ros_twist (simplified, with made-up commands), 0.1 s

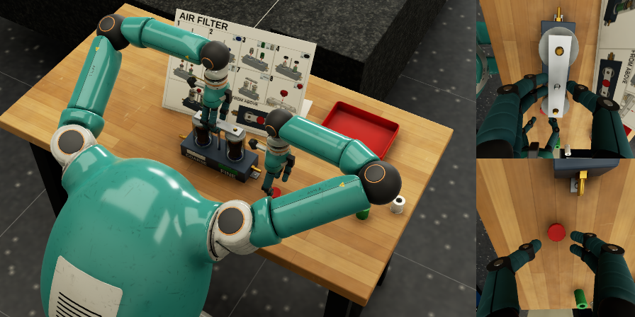R 354 -193 906, 0 0 -100, 100 0 0, 45, tips 0 -31 145, 12 31 147, -12 30 147. L 394 9 999, 0 -1 -100, 100 -1 0, 26, tips 0 25 146, 12 -19 147, -12 -18 147. Base. Camera -653 -660 2337, 55 32 -77, 50 -86 0

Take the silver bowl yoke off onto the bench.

right_twist: {linear: {x: 0.000, y: 0.000, z: 0.000}, angular: {x: 0.00, y: 0.00, z: 0.00}}
right_gripper: {position: 0.045}
right_thumb: {thumb_x: 0.000, thumb_y: 0.000, thumb_z: 0.000}
right_index: {index_x: 0.000, index_y: 0.000, index_z: 0.000}
right_middle: {middle_x: 0.000, middle_y: 0.000, middle_z: 0.000}
left_twist: {linear: {x: -0.001, y: 0.000, z: 0.052}, angular: {x: 0.00, y: 0.00, z: 0.00}}
left_gripper: {position: 0.010}
left_thumb: {thumb_x: 0.000, thumb_y: 0.042, thumb_z: -0.014}
left_index: {index_x: 0.000, index_y: 0.069, index_z: -0.013}
left_middle: {middle_x: 0.000, middle_y: 0.070, middle_z: -0.013}
cmd_vel: {linear: {x: 0.000, y: 0.000}, angular: {z: 0.00}}
